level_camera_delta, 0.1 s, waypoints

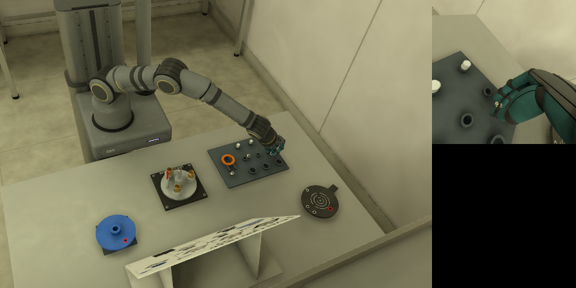R 327 1049 900, 0 100 0, 90 0 43, 8, tips 13 27 104, 21 48 106, 6 48 105. Base. Camera 1085, 9 75 66, 99 -12 0

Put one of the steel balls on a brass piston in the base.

R420480451500501500492t501511497i498494498m499495497 B500499500
